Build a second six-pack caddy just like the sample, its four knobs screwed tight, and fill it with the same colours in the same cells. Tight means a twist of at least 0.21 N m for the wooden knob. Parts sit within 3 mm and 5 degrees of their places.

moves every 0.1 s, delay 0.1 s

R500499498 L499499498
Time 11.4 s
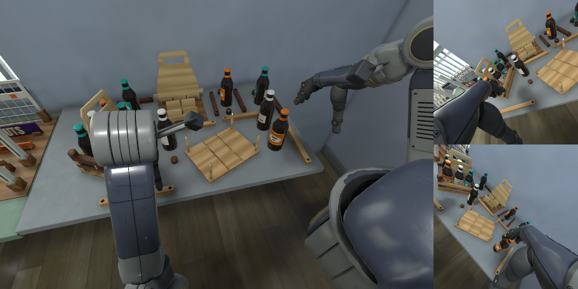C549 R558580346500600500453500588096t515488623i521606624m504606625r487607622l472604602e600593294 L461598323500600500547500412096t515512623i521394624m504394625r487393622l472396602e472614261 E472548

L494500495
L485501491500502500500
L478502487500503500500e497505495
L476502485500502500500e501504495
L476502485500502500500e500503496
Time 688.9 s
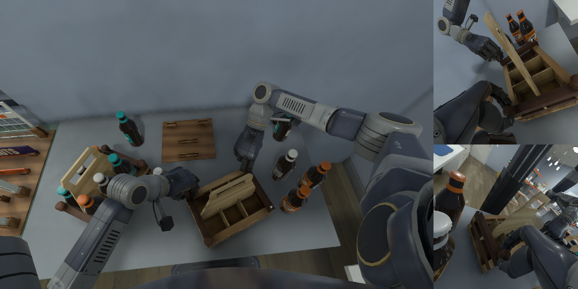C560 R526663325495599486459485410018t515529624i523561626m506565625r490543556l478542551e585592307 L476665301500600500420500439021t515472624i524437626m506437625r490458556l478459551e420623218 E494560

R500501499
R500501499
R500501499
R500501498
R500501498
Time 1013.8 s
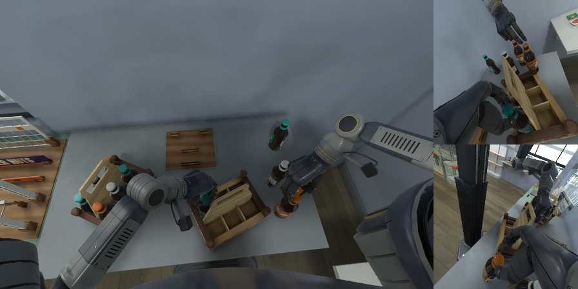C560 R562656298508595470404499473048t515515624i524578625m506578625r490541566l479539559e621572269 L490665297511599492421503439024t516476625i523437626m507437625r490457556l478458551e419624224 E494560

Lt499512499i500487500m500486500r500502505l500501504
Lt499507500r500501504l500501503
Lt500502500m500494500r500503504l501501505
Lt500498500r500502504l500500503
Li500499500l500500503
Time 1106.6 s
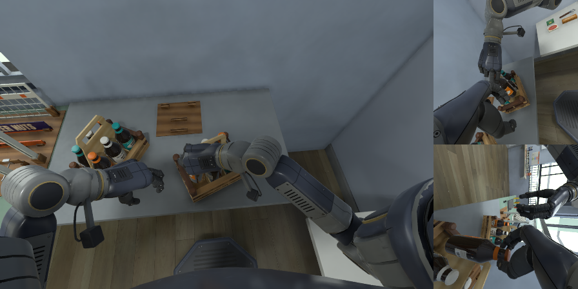C560 R483636320473571565408500461019t516528624i524564626m506561625r490543556l478542551e579624259 L455630290500600500421500439042t515482624i524425625m506425625r490459566l479460560e414618214 E494560

R498505504498500499500
R498507504498500499500
R499507503t501524491i497482493
R500507501
R500507500
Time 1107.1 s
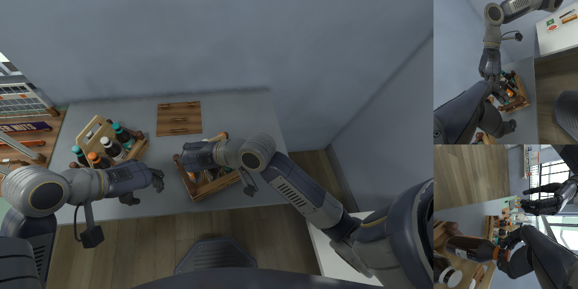C560 R482641322473573563408500461019t515528624i524564626m506560625r490543556l478542551e577625259 L455630290500600500421500439042t515482624i524425625m506425625r490459566l479460560e414618214 E494560

R501507500
R501506500
hold
hold
R500498498
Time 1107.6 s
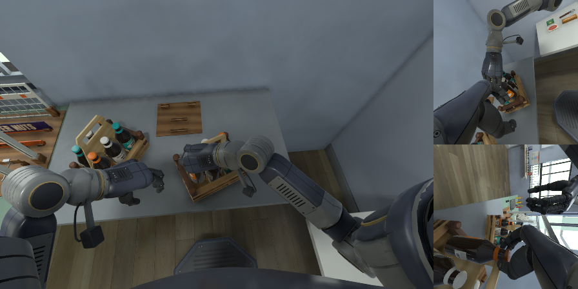C560 R482644323474573563408500461019t515528624i523564626m506560625r490543556l478542551e577625259 L455630290500600500421500439042t515482624i524425625m506425625r490459566l479460560e414618214 E494560

hold
hold
hold
hold
hold
hold
hold
hold
hold
Rt502525492m500493497
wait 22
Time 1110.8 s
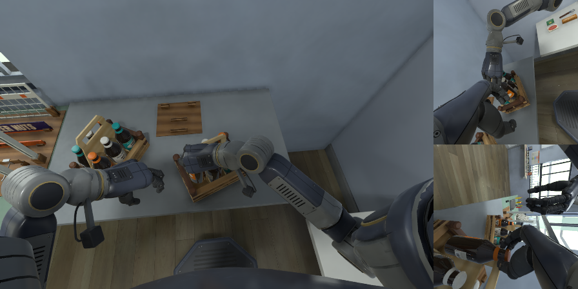C560 R482644323474573563408500461019t515528624i523564626m506560625r490543556l478542551e577625259 L455630290500600500421500439042t515482624i524425625m506425625r490459566l479460560e414618214 E494560

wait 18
R501499498
R501500498
R501501498
R501502498
R501503498
R501504498
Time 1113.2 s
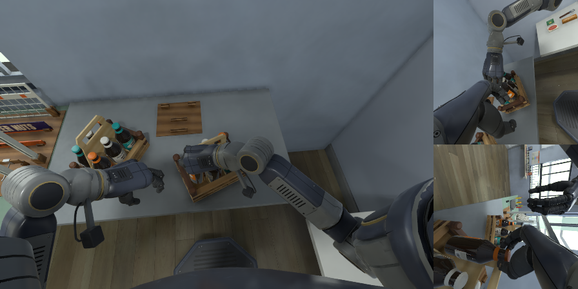C560 R482645323474573563408500461019t515528624i523564626m506560625r490543556l478542551e578625259 L455630290500600500421500439042t515482624i524425625m506425625r490459566l479460560e414618214 E494560

R500504498
R500504499
R501504499
R501504499e499501497
R501504498
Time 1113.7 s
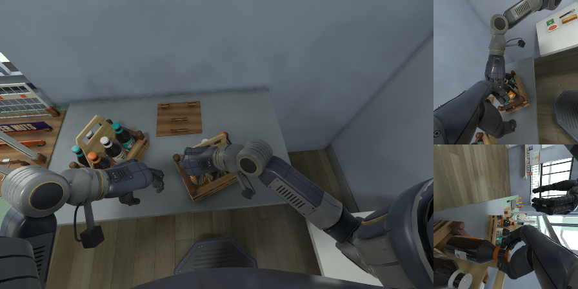C560 R482648323474573563408500461019t515528624i523564626m506560625r490543556l478542551e579624259 L455630290500600500421500439042t515482624i524425625m506425625r490459566l479460560e414618214 E494560

R500504498
R500504499
R500504499
R501504498
R501504498
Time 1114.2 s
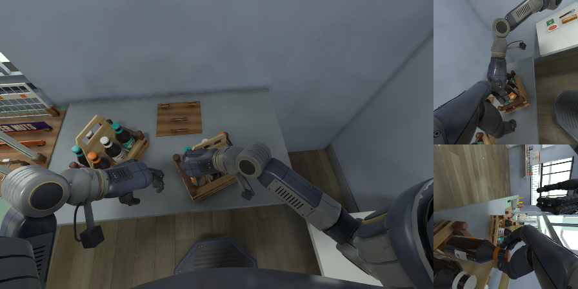C560 R482652323473573563408500461019t515528624i523564626m506561625r490543556l478542551e580624259 L455630290500600500421500439042t515482624i524425625m506425625r490459566l479460560e414618214 E494560

R501504498
R501504498
R500504498
R500504499
R500504499
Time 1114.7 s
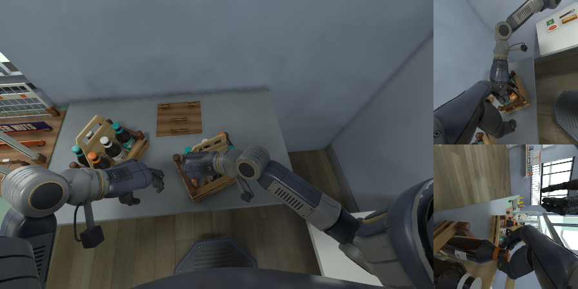C560 R482654323474573563408500461019t515528624i523564626m506561625r490543556l478542551e580624259 L455630290500600500421500439042t515482624i524425625m506425625r490459566l479460560e414618214 E494560

R501505499
R501505498
R501504499
R500503499
R500503498
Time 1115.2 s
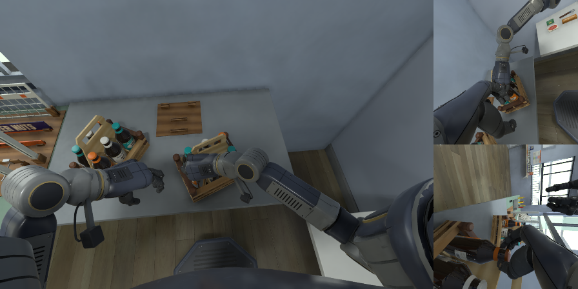C560 R482658323474573563408500461019t515528624i523564626m506561625r490543556l478542551e581623259 L455630290500600500421500439042t515482624i524425625m506425625r490459566l479460560e414618214 E494560

R501504498
R501504498
R501504498
R500504498
R501504499
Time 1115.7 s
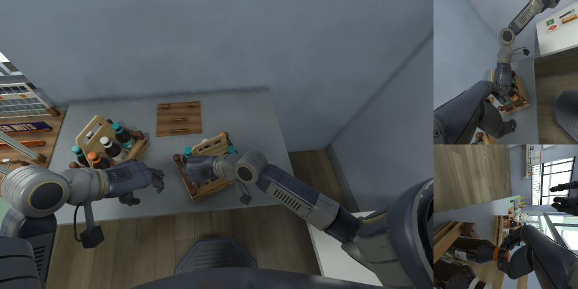C560 R482661323473573563408500461019t515528624i523564626m506560625r490543556l478542551e581623259 L455630290500600500421500439042t515482624i524425625m506425625r490459566l479460560e414618214 E494560

R501504499e498501498
R501504499
R500504498
R500504498
R501503498
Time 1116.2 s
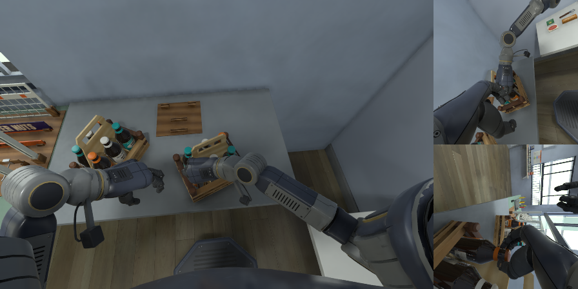C560 R482664323474573563408500461019t515528624i523563626m506561625r490543556l478542551e581623259 L455630290500600500421500439042t515482624i524425625m506425625r490459566l479460560e414618214 E494560

R501503499
R501504499
R500503499
R501498499
hold
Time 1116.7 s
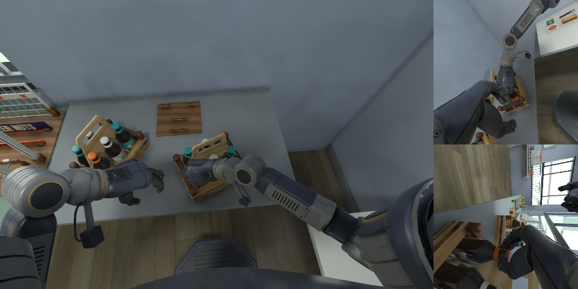C560 R482666323473573563408500461019t514527624i523563625m506560625r490543556l478542551e581623259 L455630290500600500421500439042t515482624i524425625m506425625r490459566l479460560e414618214 E494560

hold
hold
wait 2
R500500498t502519494i498487495m500495498
Rt501506499i499495499m500498500
Rt500499500i500501500m500501500
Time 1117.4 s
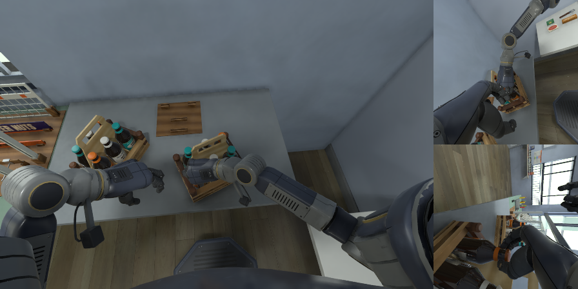C560 R482666323473573563408500461020t514527624i523563625m506561625r490543556l478542551e581623259 L455630290500600500421500439042t515482624i524425625m506425625r490459566l479460560e414618214 E494560

Rt500498500i500502500m500502500
Rt500498500i500503500m500504500
Rt500497500i500504500m500504500
Rt501490500i500511500m500513500r500498503l501498502
Rt501490499r500499503l501497504
